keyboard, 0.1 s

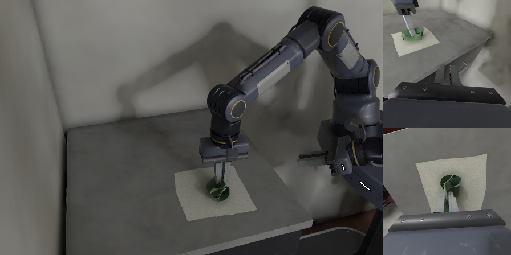R 80 576 647, 0 100 0, -98 0 -18, 7. L 307 566 709, -80 47 37, 42 0 91, 13. Camera 1506, 0 55 84, 100 -1 0

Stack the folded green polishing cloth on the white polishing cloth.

R> d2 f3 x1
